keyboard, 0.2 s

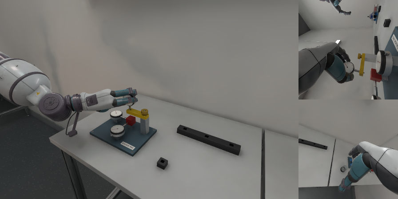R 247 141 155, 0 100 0, 81 0 59, 119, tips 21 -13 152, 30 130 154, 6 130 155. L -84 291 568, 67 29 68, -70 56 45, 47, tips 21 -24 153, 31 -90 154, 6 -92 154. Camera 439, 0 45 89, 100 0 0

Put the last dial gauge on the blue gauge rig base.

L> f3 x15
